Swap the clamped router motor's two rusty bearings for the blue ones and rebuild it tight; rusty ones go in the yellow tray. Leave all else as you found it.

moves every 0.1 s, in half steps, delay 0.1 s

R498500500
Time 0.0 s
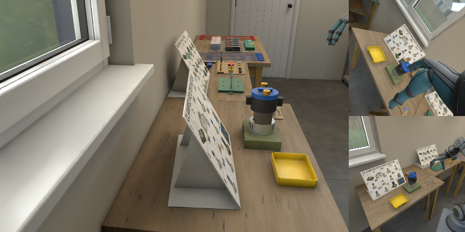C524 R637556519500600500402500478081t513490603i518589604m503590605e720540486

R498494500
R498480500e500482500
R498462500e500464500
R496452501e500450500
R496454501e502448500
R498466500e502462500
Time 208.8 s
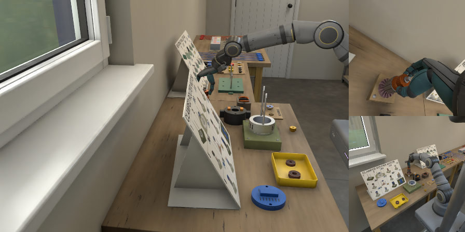C524 R526613559500600500415500552030t513517604i517561605m503560605e623551523

Rt500503500m500498500
R500500500t500499501i500499500m500499500
Rt501507499i500494499m500497499
Rt501516496i500488498m501493498
R500498500t502523493i499485496m501491497
R500484500t501517495i499489497m501493497
R500470500
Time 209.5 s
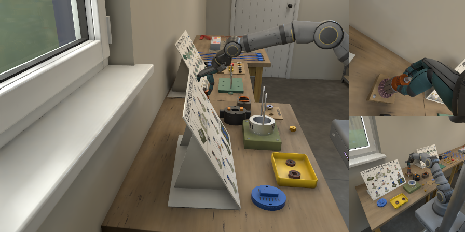C524 R526613559500600500415500552025t513521604i518558605m503557605e623551523

R501454502t502517495i500489497m500493497
R501442502t502520493i500487496m500492497
R503430500t502523492i499485495
R505422496500498500500t502524492m501491497
R518408487500492500500t502523492
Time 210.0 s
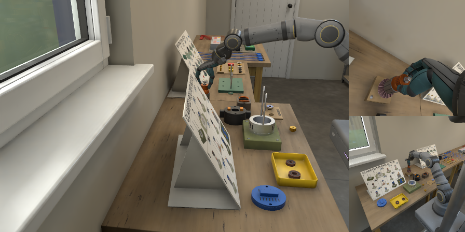C524 R526605559500600500415500552024t513521604i518558605m503557605e624550523

R533398474500486500500
R552396459500484500500
R567400446500484500500
R578410438500484500500
R583416434500484500500
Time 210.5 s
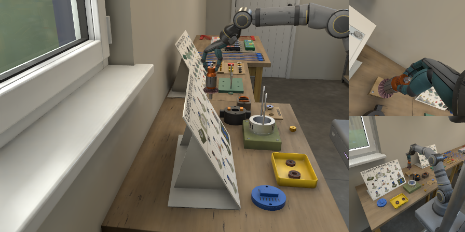C524 R533585553500600500410500544024t513521604i518558605m504557605e633541520

R587424429500486500500
R589428428500486500500
R592434426499486498500
R593440424499486498500
R595446423499484498500
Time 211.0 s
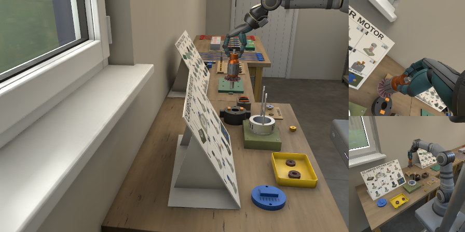C524 R550571540499600501406499535024t513521604i518558605m504557605e653529510

R595454423499484498500
R589468428499482498500
R578484438499480498500
R555508457499482498500
R532532476499486498500
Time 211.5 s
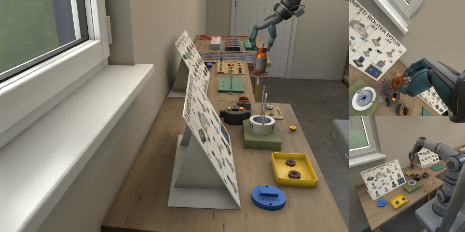C524 R571561522500600501402500522024t513521604i518558605m504557605e672527498

R511566492
R502594499
R498614501
R500620500
R500614500
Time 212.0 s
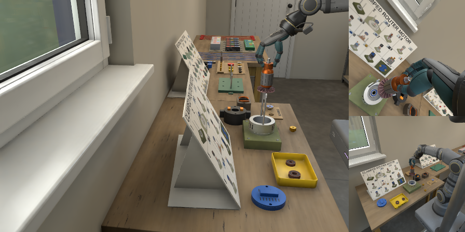C524 R575574519500600500401500516024t513521604i518558605m504557605e677527496

R501600502
R501574502
R501550502
R501526502
hold
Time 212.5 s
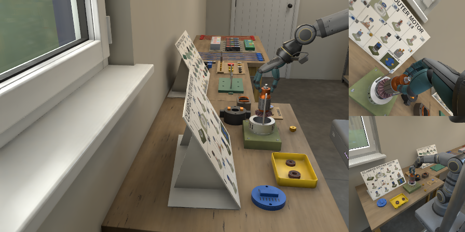C524 R575598518501600500401501516024t513521604i518558605m504557605e674527498

hold
hold
hold
hold
hold
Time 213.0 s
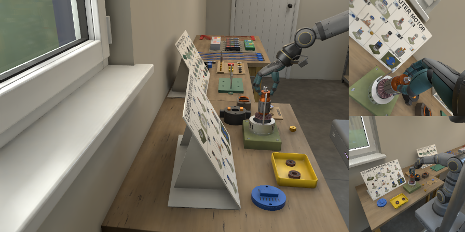C524 R576600518501600500401500516024t513521604i518558605m504557605e673527498

R497496502
R495498506
R495502506
R496504505
R500506503t501523492m500491496
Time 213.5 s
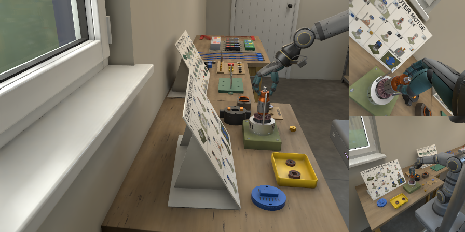C524 R575600519501600500401501516024t513521604i518558605m504557605e672527499

R501506502
hold
hold
R498496501
hold
hold
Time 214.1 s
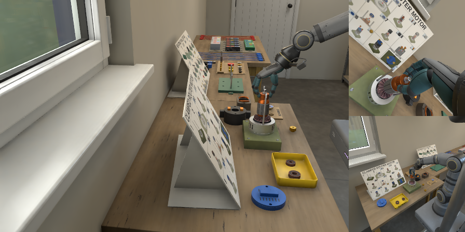C524 R575602519501600500401501516024t513521604i518558605m503557605e672527499

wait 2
R500510500
R500524500
R500530500
R501526502
R501514502
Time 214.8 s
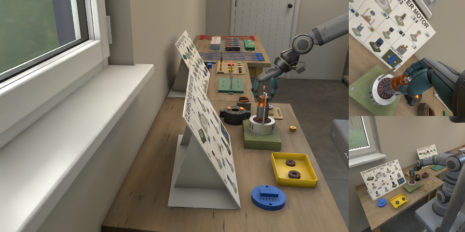C524 R575606519501600500401501516024t513521604i518558605m503557605e670527500

hold
hold
hold
R500502503t500518495i500489497m501493498
R498500501t500506499i500496499m500498499
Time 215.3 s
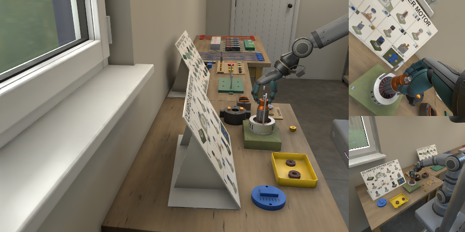C524 R575608519500600500401500516024t513521604i518558605m503557605e669527500

Rt500499500i500501500m500501500
R498496501t500499500i499501500m500501500
R500482503t500499500i499502500m500502500
R501466504t500498500i500502500m500502500
R499462516t500495500i500506500m500506500
R498468531t500489500i500511500m500511500
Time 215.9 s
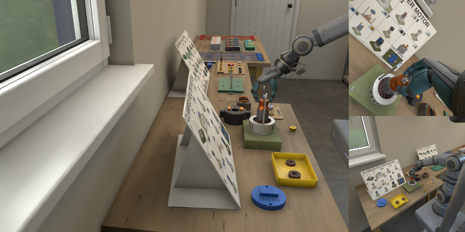C524 R575606519500600500401500516029t513518605i517561605m503559605e670527500

R497484564t500486500i500515500m500515500
R497498594t500484500i500517500m501517500
R496512617i500511500
R496520627i500504500
R495526630
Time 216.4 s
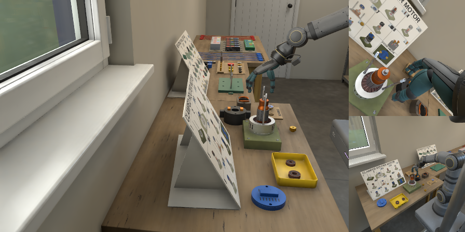C524 R574602533501600500401501516068t513499605i518581606m503579606e667527503

R497530631501500502500
R497536631m500501500
R497538628
R496542627e447530573
R498546623
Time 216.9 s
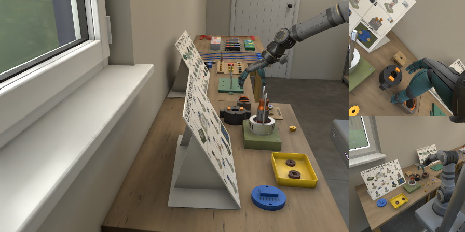C524 R574608559500600500401500516072t513497605i518581606m504581605e654530514

R498554616
R497558601
R497558571
R498550541
R499532516
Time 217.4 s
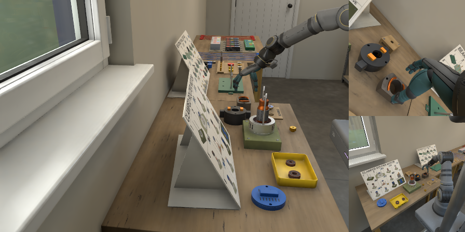C524 R573620585500600500401500516072t513497605i518581606m504582605e645538530

hold
hold
hold
hold
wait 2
R500510500500498500500
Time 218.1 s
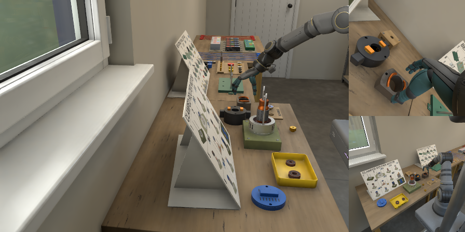C524 R573624587500600500401500516072t513497605i518581606m504582605e643540533

R499524498
R499536498
R497544500
R498544501
R500540500
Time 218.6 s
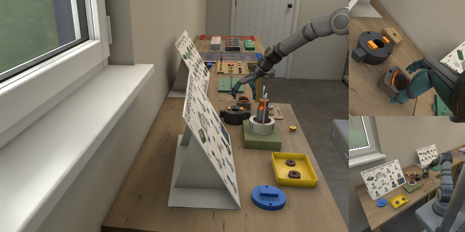C524 R573631587500600500401500515072t513497605i518581606m504582605e643542535

R500526500
hold
hold
R500500500
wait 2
Rt500505500i500496500m500496500
hold
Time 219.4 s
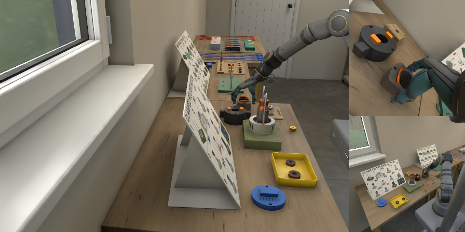C524 R573635587500600500401500515072t513497605i518581606m504582605e642544537

Ri500496500m500495500
Rt500504500i500496500m500495500
Rt500504500i500496500m500495500
Rt500504500i500496500m500495500
Rt500504500i500496500m500500499
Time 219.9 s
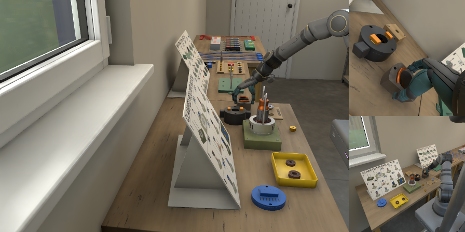C524 R573635587500600500401500515058t513504605i518575606m504575606e642544537

Rt500504500i500501500m500501500
Rt500507500i500496500m500497500
Rt501524497i500484499m500490499
Rt503538490i499473496m500485497
Rt503541488i499471495m500484497
R500490500t504543486i499470493m500482496
R500472500
R500444497
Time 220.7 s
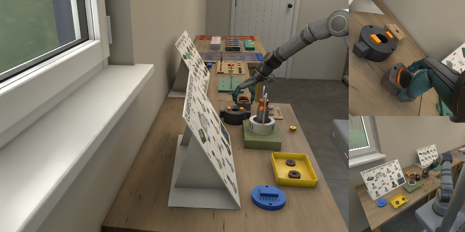C524 R573635587500600500401500515052t513509605i517573605m503573605e642544537

R500406493
R501376482
R502364469
R503366453
R502374439
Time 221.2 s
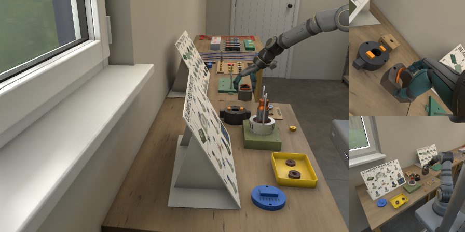C524 R573617584500600500401500515051t514508605i516572605m503572605e646537529

R503384426
R504394413t502543485m501484497
R504408400
R504418393
R504430386
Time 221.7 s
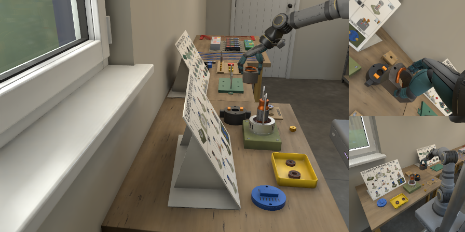C524 R573594568500600500401500515051t513508605i516572605m503572605e656529515

R506440382
R506452376
R505460375
R504470373499502498500
R504482373
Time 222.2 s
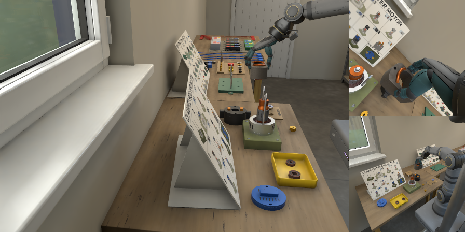C524 R574583542500600501401500515051t513508605i516572605m503572605e669527503

R505494388
R505508415
R502518449
R501526477498500501500t501543486i501470494
R500522493
